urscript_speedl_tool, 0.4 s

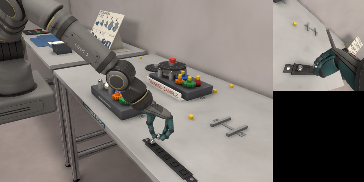R 68 399 602, 0 100 0, 100 0 -3, 11, tips 12 24 105, 18 49 106, 3 47 105. Base. Camera 457, 0 40 92, 100 0 0

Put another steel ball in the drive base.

speedl(in_tool([0.159, -0.046, -0.094, 0.00, 0.00, -0.03]), a=5)
rq_move(255)
set_thumb([0.000, 0.003, 0.000])
set_index([0.000, 0.000, 0.000])
set_middle([0.000, 0.000, 0.000])
set_base([0.000, 0.000, 0.000])
